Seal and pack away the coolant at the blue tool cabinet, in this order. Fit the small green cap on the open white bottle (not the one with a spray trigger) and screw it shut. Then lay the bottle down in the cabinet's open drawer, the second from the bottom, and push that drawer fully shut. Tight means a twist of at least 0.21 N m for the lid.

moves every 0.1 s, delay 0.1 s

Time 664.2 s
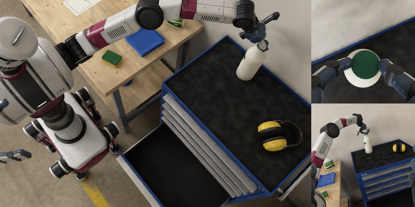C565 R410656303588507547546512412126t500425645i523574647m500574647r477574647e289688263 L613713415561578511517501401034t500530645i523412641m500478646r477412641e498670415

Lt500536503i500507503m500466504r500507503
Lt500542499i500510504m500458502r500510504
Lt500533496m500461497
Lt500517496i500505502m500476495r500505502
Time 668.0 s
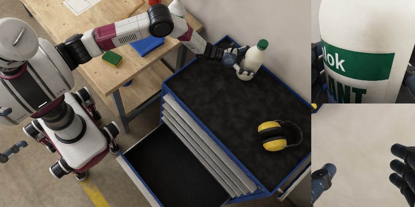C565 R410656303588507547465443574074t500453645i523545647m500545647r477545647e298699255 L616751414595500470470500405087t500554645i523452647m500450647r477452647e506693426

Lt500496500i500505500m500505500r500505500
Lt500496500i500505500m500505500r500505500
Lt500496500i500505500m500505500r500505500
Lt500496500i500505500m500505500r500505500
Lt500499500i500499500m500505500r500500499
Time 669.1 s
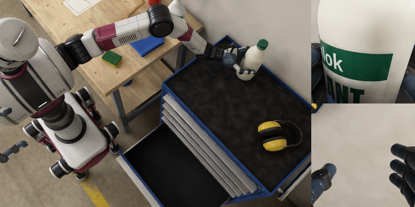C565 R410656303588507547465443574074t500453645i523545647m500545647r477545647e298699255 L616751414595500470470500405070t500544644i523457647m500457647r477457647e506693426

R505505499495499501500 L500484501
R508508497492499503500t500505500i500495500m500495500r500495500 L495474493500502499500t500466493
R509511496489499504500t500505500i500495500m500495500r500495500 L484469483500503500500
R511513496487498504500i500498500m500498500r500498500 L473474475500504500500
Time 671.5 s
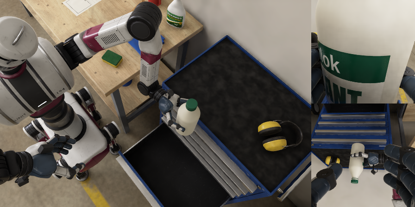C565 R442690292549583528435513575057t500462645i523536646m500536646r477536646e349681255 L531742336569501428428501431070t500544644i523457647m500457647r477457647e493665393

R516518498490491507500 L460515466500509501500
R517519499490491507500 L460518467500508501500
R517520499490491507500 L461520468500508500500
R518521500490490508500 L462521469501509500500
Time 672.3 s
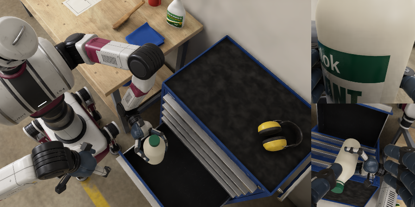C565 R457708291522597513413513548057t500462645i523536646m500536646r477536646e374680266 L498759308550501414414500450070t500544644i523457647m500457647r477457647e492685365

R521525501493490508500 L462522470501509500500
R520524502493490508500 L463521470500509501500
R518524502493490508500 L463521471500508501500
R516521501494492507500 L467519474501507500500
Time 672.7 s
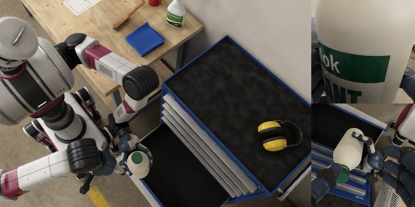C565 R465718291507600506406505534057t500462645i523536646m500536646r477536646e387683275 L481769295540501408408500460070t500544644i523457647m500457647r477457647e487696352

R513516501495494505500 L473515479501506500500e484516480
R508510501497496503500 L483509487501504500500
R503504501498498501500 L492502495
hold
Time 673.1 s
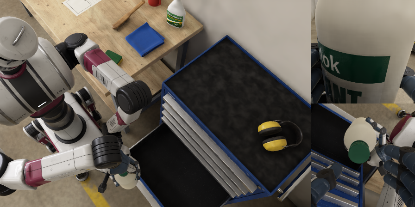C565 R470725291500600501403500525057t500462645i523536646m500536646r477536646e393685281 L471775288534502406406501466070t500544644i523457647m500457647r477457647e482701347

hold
hold
hold
R500508499t500504500i500497500m500497500r500497500
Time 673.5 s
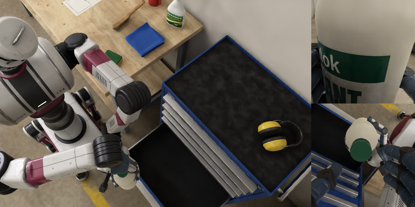C565 R470725291500600500403500525057t500462645i523536646m500536646r477536646e393684281 L471775288533502406406501467070t500544644i523457647m500457647r477457647e482701347

R501516498t500508499i500496500m500496500r500496500
R501522498t500503500i500497500m500497500r500497500e501515493
R501523499t500510499i500495500m500495500r500495500
R500520499t500499500i500499500m500499500r500499500
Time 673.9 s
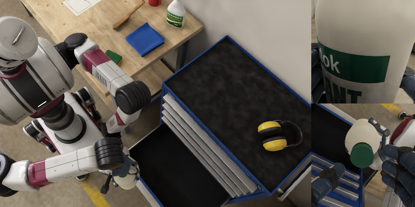C565 R470732290500600500403500525049t500466645i523533646m500533646r477533646e393689278 L471775288533502406406501467070t500544644i523457647m500457647r477457647e482700347

R500516500
R500509501
hold
R499500500
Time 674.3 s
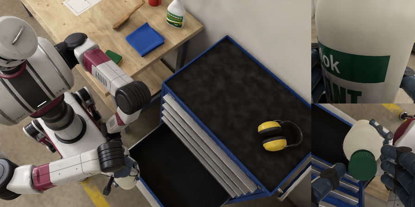C565 R471737290500600500403500525048t500466644i523532646m500532646r477532646e393691277 L471775288533502406406501467070t500544644i523457647m500457647r477457647e482701347

R499500500
Rt500504500i500496500m500496500r500496500
L500499500
Rt500504500i500496500m500496500r500496500
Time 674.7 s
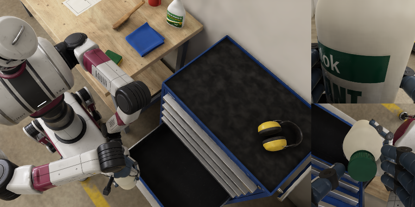C565 R470738290500600500403500525046t500467645i523531646m500531646r477531646e393691277 L471775288533502406406501467070t500544644i523457647m500457647r477457647e482701347

Rt500504500i500496500m500496500r500496500
Rt500504500i500496500m500496500r500496500
Rt500504500i500496500m500496500r500496500
Rt500499500i500496500m500496500r500496500
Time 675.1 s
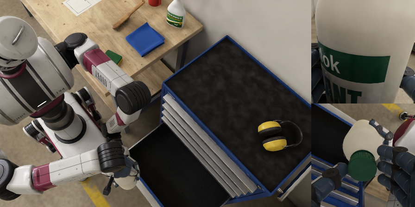C565 R470737290500600500403500525038t500471645i523526646m500526646r477526646e393691277 L471775288533502406406501467070t500544644i523457647m500457647r477457647e482701347

Ri500496500m500501500r500496500
Ri500496500r500496500
Ri500496500r500496500
Ri500496500r500496500
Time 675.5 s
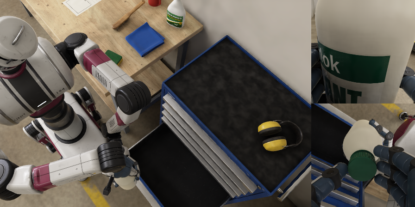C565 R470737290500600500403500525039t500470645i523522646m500527646r477522646e393691277 L471775288533502406406501467070t500544644i523457647m500457647r477457647e482701347

Ri500496500r500496500
Ri500496500r500496500
Ri500496500r500496500
Ri500496500r500496500
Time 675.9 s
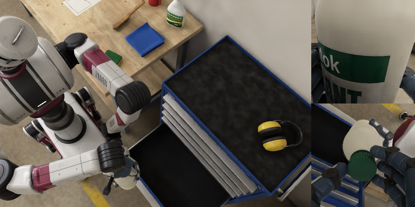C565 R470737290500600500403500525040t500469645i523517646m500527646r477517646e393691277 L471775288533502406406501467070t500544644i523457647m500457647r477457647e482701347

Ri500496500r500496500
Ri500496500r500496500
R500500500500502500500i500496500r500496500
R500500500500511500500i500496500r500496500
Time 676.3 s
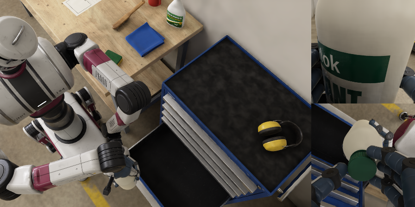C565 R470737290500600500403500526040t500469645i523513646m500527646r477513646e393691277 L471775288533502406406501467070t500544644i523457647m500457647r477457647e482701347

R500500501500522500500i500496500r500495500
R500499501500535500500i500496500r500499500e500497501
R499500501500546500500i500496500r500500499
R500500500500553500500i500496500r500500499e500497501
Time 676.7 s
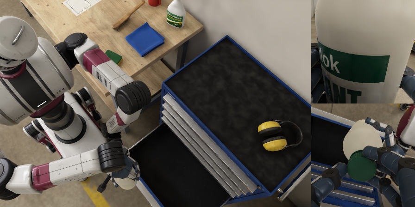C565 R470738290500600500421500561040t500469645i523508646m500527646r477512647e393690277 L471775288533502406406500467070t500544644i523457647m500457647r477457647e483701347

R500499500500555500500t500504500i500500499m500498500r500495499
R500500500500556500500t500512498i500498499m500494499r500489497e499497501
R500500500500556500500t500519495i500495498m500490498r500485495
R500500500500557500500t500519494i500493497r500485494
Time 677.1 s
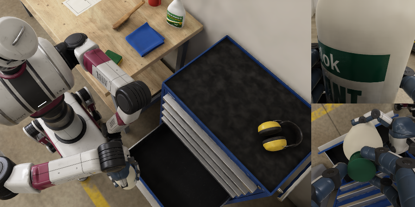C565 R470738290500600500489500599035t500471645i523506646m500525646r477513647e392688278 L471775288533502406406500467070t500544644i523457647m500457647r477457647e483701347

R499500500500557500500t500520493i500491496m500490497r500483493e500496501
R499500501500556500500i500492497
R499500500500556500500
R500500500500556500500i500494498e499495502
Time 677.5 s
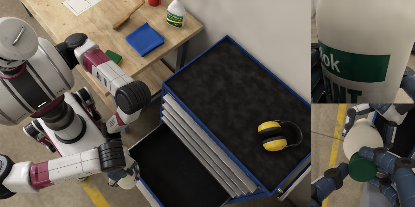C565 R470738290500600500566500575034t500473644i523504645m500524646r477512647e392685279 L471775288533502406406501467070t500544644i523457647m500457647r477457647e482701347

R499500500500556500500
R499500500500556500500
R499500500500557500500e499494502
R500500501500557500500
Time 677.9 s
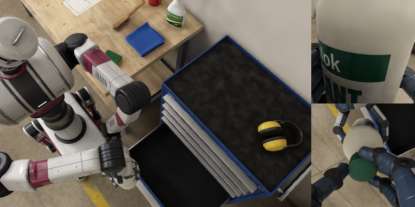C565 R470738290500600500600500503034t500473644i523504645m500524646r477512647e392683280 L471775288533502406406501467070t500544644i523457647m500457647r477457647e482701347

R499500500500556500500
R499500500500556500500e497492503
R499500500500556500500
R499500500500556500500
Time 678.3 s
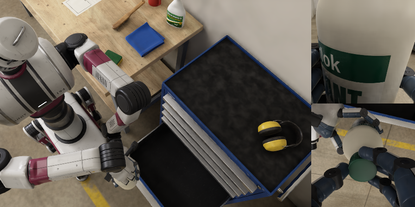C565 R471738290500600500569500428033t500473644i523504645m500524646r477512647e391679282 L471775288533502406406502467070t500544644i523457647m500457647r477457647e482701347

R499500500500557500500e498493503
R499500501500557500500
R499500500500556500500
R500500500500553500500e499492506
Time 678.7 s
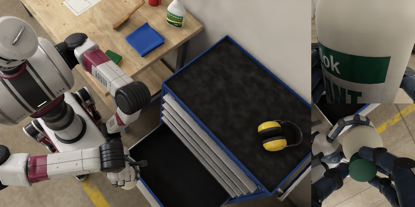C565 R470738290500600500494500400034t500473644i523504645m500524646r477512647e391676284 L471775288533502406406502467070t500544644i523457647m500457647r477457647e482701347

R499500501500550500500i500496498r500483493
R499499500500544500500
R499499500500538500500e501494505
R500499501500531500500i500499500m500489497
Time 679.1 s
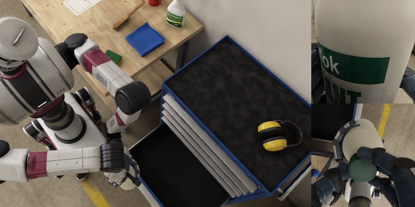C565 R470738290500600500432500427034t500473644i523501645m500524646r477512647e391673287 L471775288533502405405501467070t500544644i523457647m500457647r477457647e482701347

R500500501500524500500
R500499500499514500500i500502501r500482492
R500499500500506500500i500504502 Lt500466494r500525495
hold
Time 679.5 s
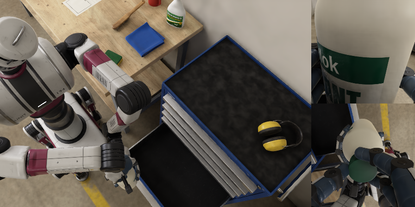C565 R470738290500600500415500448033t500473644i523499644m500524646r477513648e392672288 L471775288532502405405501468070t500544644i523457647m500457647r477457647e482700347

R499499500500502499500
hold
hold
Rt500514496m500492498r500485494
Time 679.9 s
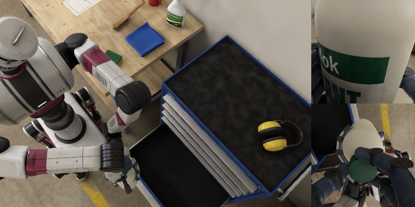C565 R470738290500600500414500448033t500473644i523499644m500524646r477513648e391672288 L471775288532502405405501468070t500544644i523457647m500457647r477457647e482700347

Rt500505499i500501501m500497500r500495499
R500499500t500499500i500501500m500501500r500501500
Rt500498500i500503500m500502500r500502500
Rt500497500i500504500m500503500r500502499
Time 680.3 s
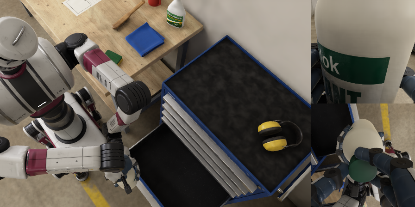C565 R470738290500600500414500449036t500471645i523499644m500525646r477515648e391672288 L471775288532502405405501468070t500544644i523457647m500457647r477457647e482701347

Rt500496499i500506500m500504499r500503499
Rt500487500i500526502m500512500r500519498
Rt500484500i500538502m500516500r500522498
Rt500489501i500538501m500511501r500521499
